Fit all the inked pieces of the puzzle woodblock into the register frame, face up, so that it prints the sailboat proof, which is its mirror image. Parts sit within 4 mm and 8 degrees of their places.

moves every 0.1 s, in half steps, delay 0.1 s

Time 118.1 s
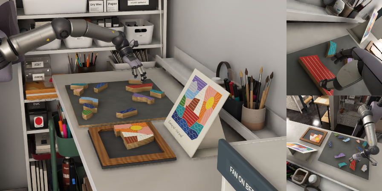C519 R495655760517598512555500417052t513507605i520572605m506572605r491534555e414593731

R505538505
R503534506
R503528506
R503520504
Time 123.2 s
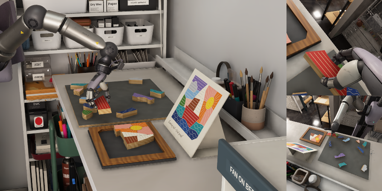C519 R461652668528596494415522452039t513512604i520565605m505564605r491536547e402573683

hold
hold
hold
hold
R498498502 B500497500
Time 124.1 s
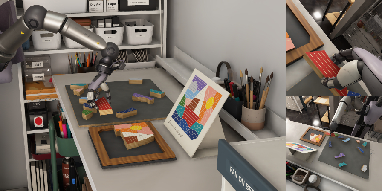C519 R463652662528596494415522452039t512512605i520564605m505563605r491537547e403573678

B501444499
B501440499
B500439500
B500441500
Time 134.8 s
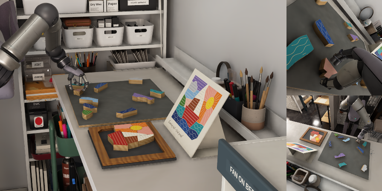C519 R427662745500600500599500487044t513511605i520567605m506567605r491534555e410572689

hold
hold
hold
Rt500505500i500495500m500495500
hold
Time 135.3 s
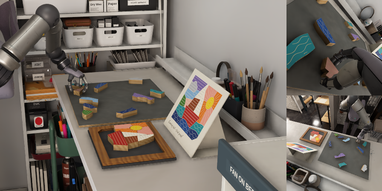C519 R427664745500600500599500487043t513511605i520567605m506567605r491534555e410573689

Rt500505500i500495500m500495500
Rt500504500i500495500m500495500
Rt500504500i500495500m500495500
Rt500499500i499500500m500495500
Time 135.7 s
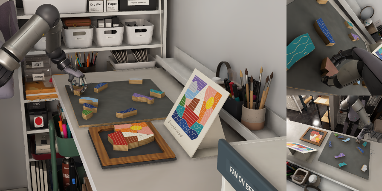C519 R427664745500600500599500487032t513516605i520561606m505561605r491534555e410573689

Rt500503499i500498499m500499499
Rt501508498i500496499m500498498r500500499
Rt501513497i500494499m500497498r500500497
Rt501513498m500495499
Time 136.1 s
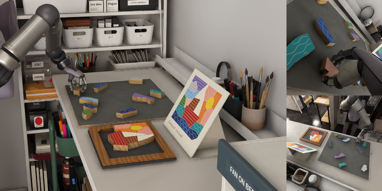C519 R427664745500600500599500487031t513516604i520561605m506560605r491534555e410573689

R498494500t501511498i499494499r500500498
R498482500r500500498
R502468498r500500498
R505458491r500500498
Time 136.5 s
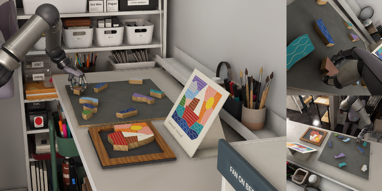C519 R427662745500600500599500487030t513517604i520561605m506560605r491534551e410573689

R519454477500498502500
R538452454501496504500r500501498
R560458427499494504500e529474407
R582472397499494506500e540480383
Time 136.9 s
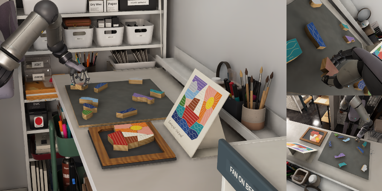C519 R431655741499600500599501488030t513517604i520561605m506560605r491535549e411569683

R595486375499492506500r500501498e542488367
R600494363501492508500e536496355
R597498359501492508500e527504351
R593498357501492508500e517512350
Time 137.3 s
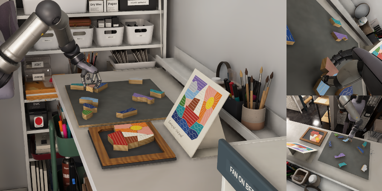C519 R446652721495600500600505492030t513517604i520561605m506560605r491536547e417566662

R588500356501492508500e507520352
R584500353501492508500e497528355
R582500351501492508500e488536358
R577500350501490508500e478544364
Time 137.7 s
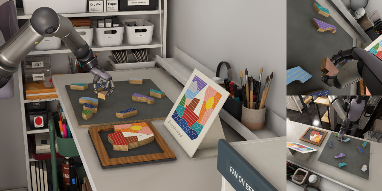C519 R461652697490600501599510497030t513517604i520561605m506560605r491536547e419569638

R573500350501490506500e472552373
R569500347499490506500e467558381
R565500347499492506500e464562392
R560500344501492508500
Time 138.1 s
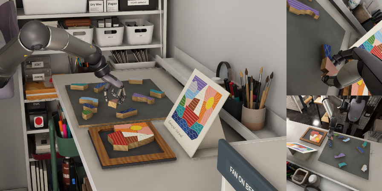C519 R473652673486599501599514503030t513517604i520561605m506560605r491536547e415576616

R556500342501492508500
R554500339501490508500
R549500337501490508500e469568438
R545500336501490508500e475566449
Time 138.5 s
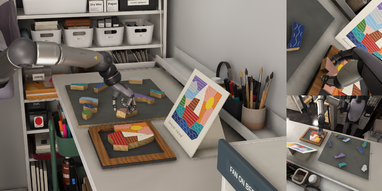C519 R483652647482598502598518507030t513517604i520561605m506560605r491536547e409587602

R541500335501490508500e483556464
R537500333501490508500e491546477
R532502340501492506500
R525506351501492506500
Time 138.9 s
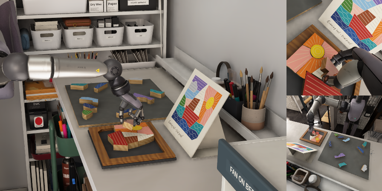C519 R490652619477597502597523513030t513517604i520561605m506560605r491536547e406596595

R519510376
R513512409498494502500
R508510442
hold
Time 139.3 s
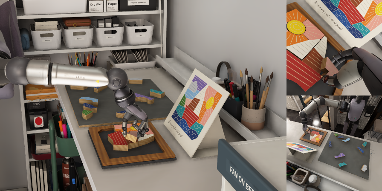C519 R493654600474597502596525516030t513517604i520561605m506560605r491536547e407600595

R500500488500500500500
hold
hold
hold
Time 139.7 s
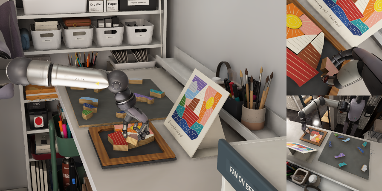C519 R493655597474597502595525516030t513517604i520561605m506560605r491536547e408600596

R499504504500502500500
R499510504500504500500
R499516504
R498518502
R498516502
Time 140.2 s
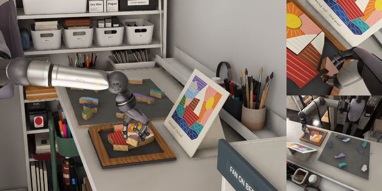C519 R493656597474597503596525515030t513517604i520561605m506560605r491536547e408600596

R498516502
R498516502
R498516502
R498516500
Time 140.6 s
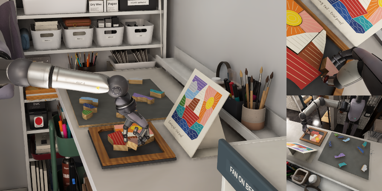C519 R493659597474597503596525515030t513517604i520561605m506560605r491536547e409601595

R498514502
R496510503
R497506505
R497502505
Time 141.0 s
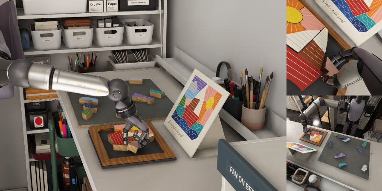C519 R493662598474597503596525515030t513517604i520561605m506560605r491536547e409602595

R497502505
R497500505
hold
hold
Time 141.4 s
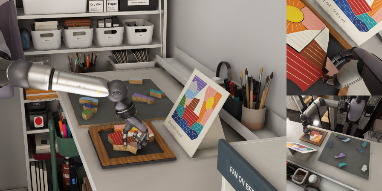C519 R493663598474597503596525515030t513517604i520561605m506560605r491536547e409602595

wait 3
R497498505
hold
hold
R498496502
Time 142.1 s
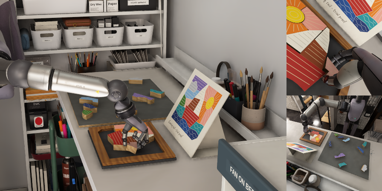C519 R492663598474597503596525515030t513517604i520561605m506560605r491536547e408602595

hold
hold
Rt501505499i500497499m500497499
R498498502t500501500i500500501m500499500
Rt500499500i500502500m500502500
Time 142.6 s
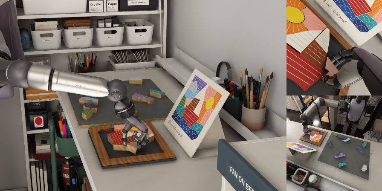C519 R492663598474597503596525515031t513517604i520561605m506560605r491536547e408602595

Rt500498500i500503500m500503500
Rt500496500i500504500m500504500
Rt500496500i500504500m500506500r500499502
Rm500504500r500499504
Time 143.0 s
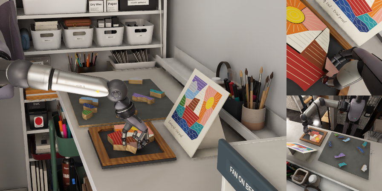C519 R492663598474597503596525515036t513514604i520564606m506563605r491536547e408602595

Rt500499500r500499504
Rr500499505
Rr500499504
R496498501r500499504
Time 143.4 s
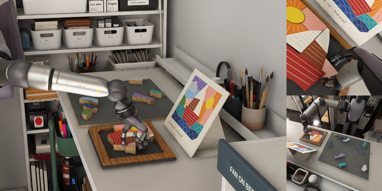C519 R492663598474597503596525515042t513512604i520567606m506567605r491534552e408602595

R492496501m499500500r500500502
R488496502
R488496500
R490498501
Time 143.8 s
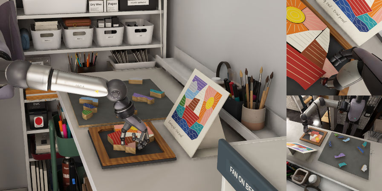C519 R492662598474597503596525515042t513512604i520567606m505567605r491534555e408602594

R492498501
R496496501
R500492502
hold
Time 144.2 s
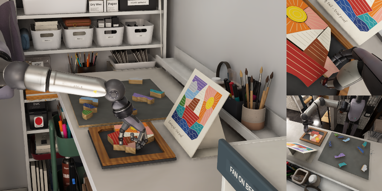C519 R491662598474597503596525515042t513512604i520567606m505567605r491534555e406603593

hold
R500496502
hold
hold
hold
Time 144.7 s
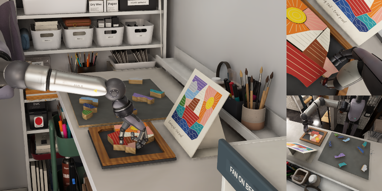C519 R491661598474597503596525515042t513512604i520567606m505567605r491534555e407602594

R498482502t500498500i500502500m500503500
R498466502
R497454507500496500500
R492452511502490500500
R484456527506476497500
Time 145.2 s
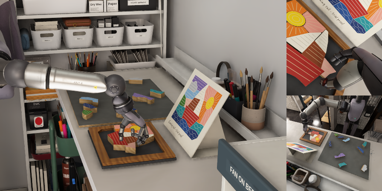C519 R491658598474597503596525515046t513510604i520568606m505569605r491534555e406601594

R472464544511458494500
R459476568515436494500
R450486586519418491500
R443492597521406489500
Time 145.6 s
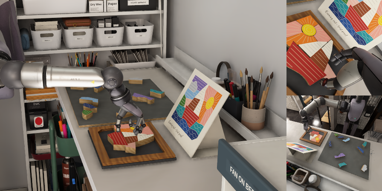C519 R488652604476597502591522535046t513510604i520569606m505569605r491534555e403603592

R442496601521402489500
R440498604521400489500
R440498604519398489500
R438498604519398489500e522492513
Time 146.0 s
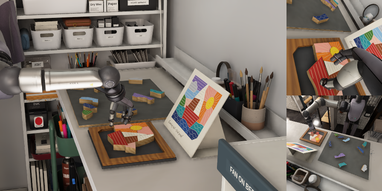C519 R479651620481598501561511578046t513510604i520569606m505569605r491534555e402606590

R440498604517398490500e527486518
R438500604515398490500
R438500604513398490500
R440498604513398492500
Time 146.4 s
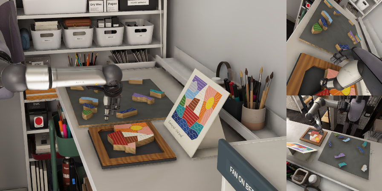C519 R470651636487599500509501600046t513510604i520569606m505569605r491534555e405604593

R440498604511398492500
R440500604509398493500
R440500604509398491500
R440500604507398491500
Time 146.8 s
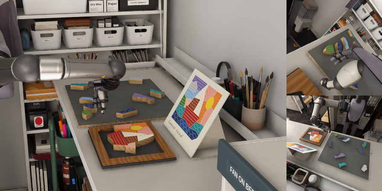C519 R460651653492600500453496588046t513510604i520569606m505569605r491534555e413598600

R440500602505398491500
R443502595503406492500
R449506584503416493500
R461510564501436496500
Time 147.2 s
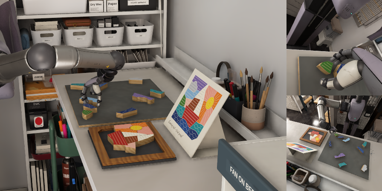C519 R451651669497600499413498549046t513510604i520569606m505569605r491534555e422592612

R470512545502454498500
R483508525502474498500
R492504513
hold
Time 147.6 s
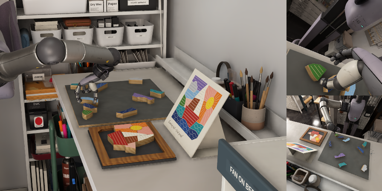C519 R446653678499600500402499521046t513510604i520569606m505569605r491534555e426590620

hold
hold
hold
R498516498
